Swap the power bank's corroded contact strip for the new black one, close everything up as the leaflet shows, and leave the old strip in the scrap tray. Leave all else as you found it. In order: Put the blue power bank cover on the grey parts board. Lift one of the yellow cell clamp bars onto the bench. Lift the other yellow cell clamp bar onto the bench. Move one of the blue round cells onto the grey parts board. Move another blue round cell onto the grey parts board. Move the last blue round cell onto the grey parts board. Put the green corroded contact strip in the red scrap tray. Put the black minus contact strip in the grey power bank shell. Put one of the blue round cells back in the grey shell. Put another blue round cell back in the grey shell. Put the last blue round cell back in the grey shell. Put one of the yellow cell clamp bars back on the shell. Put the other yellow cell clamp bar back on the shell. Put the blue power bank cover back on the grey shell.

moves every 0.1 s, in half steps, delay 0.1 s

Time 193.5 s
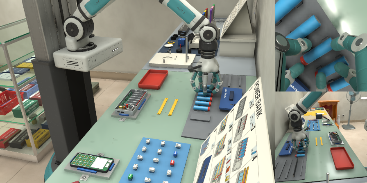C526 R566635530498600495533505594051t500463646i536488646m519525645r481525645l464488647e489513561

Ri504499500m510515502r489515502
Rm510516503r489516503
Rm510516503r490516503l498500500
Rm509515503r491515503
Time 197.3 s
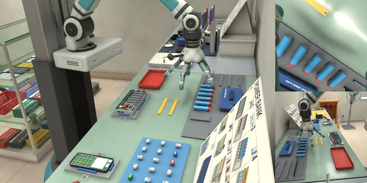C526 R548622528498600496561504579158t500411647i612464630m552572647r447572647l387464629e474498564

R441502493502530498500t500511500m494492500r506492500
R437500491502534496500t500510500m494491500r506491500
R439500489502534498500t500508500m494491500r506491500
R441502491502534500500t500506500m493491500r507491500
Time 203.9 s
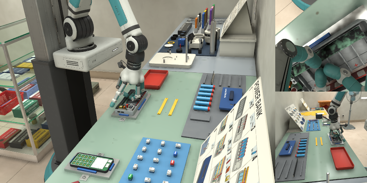C526 R481637523481598507593521468006t500488631i608465634m507508632r493508632l389464631e454490556

R496506500i505499495
R494502502i504499496
R492502503
Rt500502501m498498501r502498501
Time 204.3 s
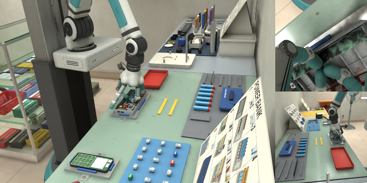C526 R480638523481598507593520468007t500489631i609465633m507509632r493510632l387463629e454490556

Rt500504502m497497501r503497501
R496500502t500504501
R496496502t500500501m496496501r504496501
R498492502t500500499
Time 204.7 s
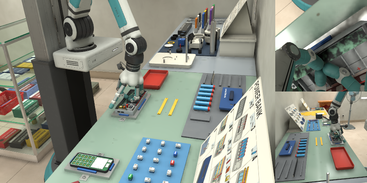C526 R480637523481598507593520468002t500493633i609465633m507507634r493507634l387463629e453490556

R498484500t500503498i503499497m497497497r503497497l502500501
R500476500t500506496i500499500m495497494r504496494l506502505
R502470500t500506497i496501503l506502505
R502474500i494502504l506502505
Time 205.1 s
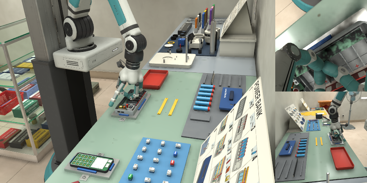C526 R480633523481598507593520468000t500494631i608465634m506505633r493506633l391465632e451488559

R500486500i494502505r505497496l506502505
Ri494502504m495497497l506502505
Ri494502504l506502504
Rl506502504
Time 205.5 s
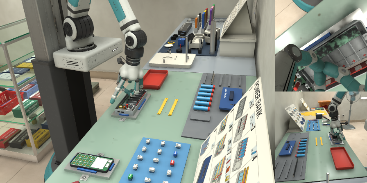C526 R480631523481598507593520468000t500495632i601467639m507506633r493506633l397466637e450487560

R504494500497500492500t500500501i499500501m497500499r503499499l503501502
R516484499492500479500t500487507i507498496m506512507r494511507l495499497
R526482496489500471500t500471514i512496491m515524512r485524512l489497492
R530492493489500471500t500466512i512496490m520529511r483525511l488496490
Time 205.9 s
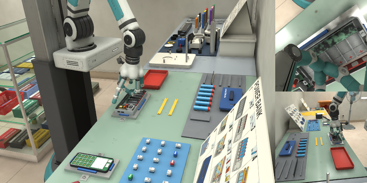C526 R484629523491600503594509468009t500489636i601467639m508510637r492510637l398467638e445485564

R526500494492500479500t500472507i509497492m516523507r484523507l491497492
hold
hold
hold
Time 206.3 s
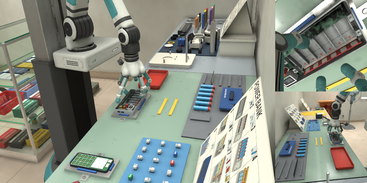C526 R488629522503600499595497468073t500456646i612463630m526537646r474536646l388464629e444484565

hold
Rt500499500
hold
Rt500499501
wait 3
R498508498
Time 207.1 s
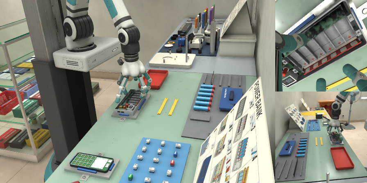C526 R488629522503600499595497468075t500454647i612463629m527537646r473537646l388464629e444484565

R498516498
R498516498
R498510498
R498506500
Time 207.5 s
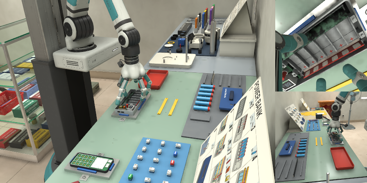C526 R488632521503600499595497468075t500454647i612463629m527537646r473537646l388464629e446485562

R500504502
R502502500
R506500496
R510498495
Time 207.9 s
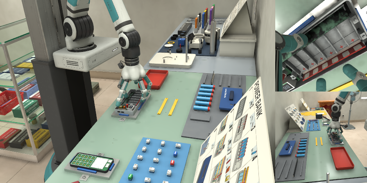C526 R489633521503600499595497468075t500454647i612463629m527537646r473537646l388464629e447486561

R510496495
R510496495
R510496495
R508490497
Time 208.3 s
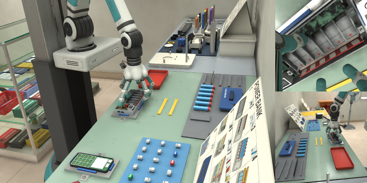C526 R491633520503600499595497468075t500454647i612463629m527537646r473537646l388464629e448486561

R502486500t500502499m499499500r501499500
R484488503505500510500t500506495m497496497r503496497
R464494507508500521500t500509491m495493493r505493493
R460500505508500523500t500510488m494491489r506491489
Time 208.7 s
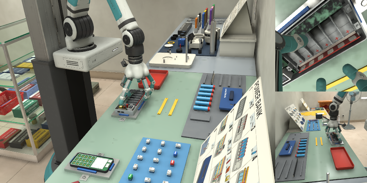C526 R489631520498600501595503467069t500458644i612463629m525535645r475535645l388464629e448486561

R464502503508500521500t500510490m494491489r506491489
R472506504506500518500t500510495m494492493r506492493
R482508506505500514500t500507498m494492497r506492497
R492504505503500508500m494492499r506492499
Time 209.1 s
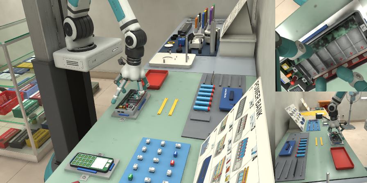C526 R482632521483598506593518468043t500471633i612463629m518524634r482524634l388464629e451488559

Rt500502499m494491499r506491499
Rt500503499m493491499r507491499
Rt500504500
Rt500504501
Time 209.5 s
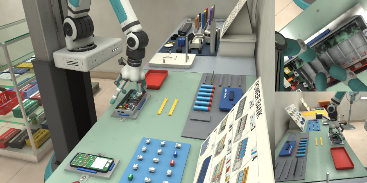C526 R482632522481598507593521468022t500476632i612463629m510513633r490513633l388464629e451488559

Rt500506500m498496500r503496500
Rt500508500
Rt500505500m499498500r501498500
Rt500505500
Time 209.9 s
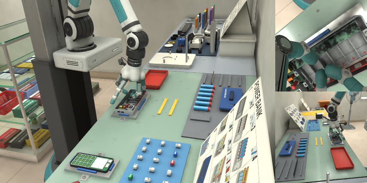C526 R482632522481598507593521468012t500483633i612463629m508510633r493510633l388464629e451488559

Rt500501500
R496504500t500502498i499501501m498498498r502498498l501500501
R494516502t500503500i501500500m499500500r501500500l499500500
R494522502t500502499i500501500m499499499r501499499l500500501
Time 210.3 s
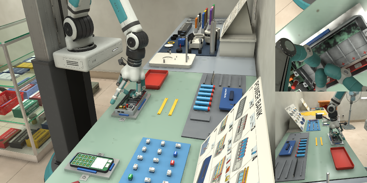C526 R482633522481598507593521468009t500485632i612464630m507509632r493509632l388464629e452488558

R494520502t500503498i496501503m498498498r502498498l504501503
R492516503t500501500i500499500m500501500r500501500l501500500
R494512501i502499498m500501501l499499499
R494506501t500500502i505498495m500501501l498499498
